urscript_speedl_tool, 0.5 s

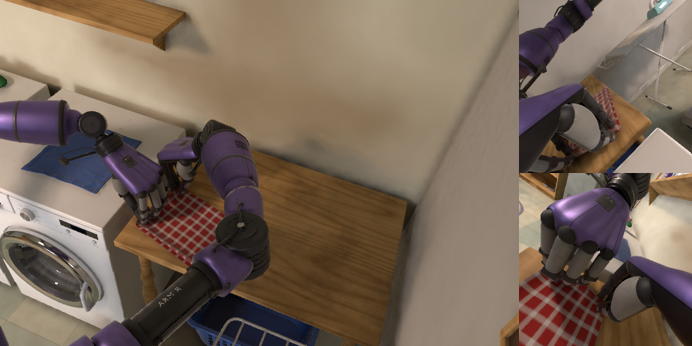R -180 1189 1100, 0 100 -1, -84 1 54, 2, tips 26 65 218, 37 95 220, 7 93 220, -22 88 212, -49 92 191. L -275 1186 958, 15 98 -10, -82 18 54, 2, tips 27 -61 218, 38 -89 220, 7 -89 220, -22 -88 213, -48 -91 191. Camera 1222, 7 70 71, 100 -9 0

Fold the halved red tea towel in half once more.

speedl(in_tool([-0.026, 0.010, 0.001, 0.00, 0.00, -0.01]), a=5) # right
rq_move(255) # right
set_thumb([0.000, 0.000, 0.000]) # right
set_index([0.000, 0.000, 0.000]) # right
set_middle([0.000, 0.000, 0.000]) # right
set_ring([0.000, 0.000, 0.000]) # right
set_little([0.000, 0.000, 0.000]) # right
speedl(in_tool([-0.026, 0.008, 0.001, 0.01, 0.00, -0.02]), a=5) # left
rq_move(255) # left
set_thumb([0.000, 0.000, 0.000]) # left
set_index([0.000, 0.000, 0.000]) # left
set_middle([0.000, 0.000, 0.000]) # left
set_ring([0.000, 0.000, 0.000]) # left
set_little([0.000, 0.000, 0.000]) # left
